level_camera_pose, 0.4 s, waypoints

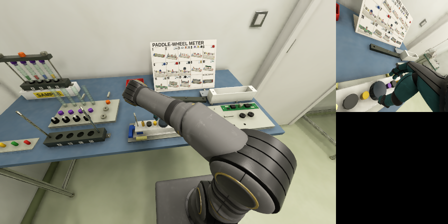R -24 419 373, 0 100 0, 74 0 68, 54, tips 13 6 104, 20 72 105, 5 73 105. Base. Head -7 47. Camera 530, 0 73 68, 100 0 0
R494605343500600500574500568054t500500500i500500500m500500500 B500500500 E500500

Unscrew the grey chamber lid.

R494616343500600500573500568054
